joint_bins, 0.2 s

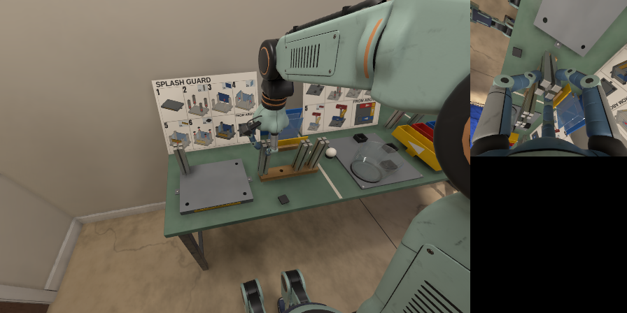R joints -3 1 98 -1 69 4, 419 22 189, 0 -1 -100, 100 -1 0, 29, tips 0 -21 145, 19 10 146, -21 12 146. Torso joints 145. Base. Head -12 48. Camera 61 194 574, 65 -14 -74, -21 -98 0

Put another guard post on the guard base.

114 127 130 125 127 143 24 128 128 128 127 129 128 128 128 128 128 128 128 128 128 128
